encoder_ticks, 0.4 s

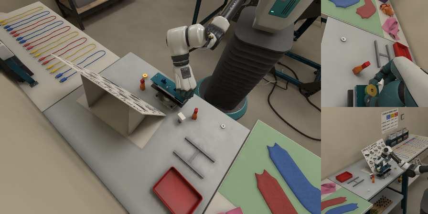R joints 62 13 71 37 -100 -39, 661 -257 112, 0 0 -100, 70 71 0, 11, tips 17 28 125, 16 64 125, 6 44 64, -10 42 57, -22 41 52. Torso joints 249. Base. Camera 1039 -203 630, -45 -20 -87, -44 90 2
2755,2195,2858,2473,914,1602,11,17,28,125,16,64,125,6,44,64,-10,42,57,-22,41,52,249,0,0,2048

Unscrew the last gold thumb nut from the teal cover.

2746,2194,2870,2463,922,1628,8,17,28,124,15,65,125,6,44,64,-10,42,57,-21,41,51,249,0,0,2048
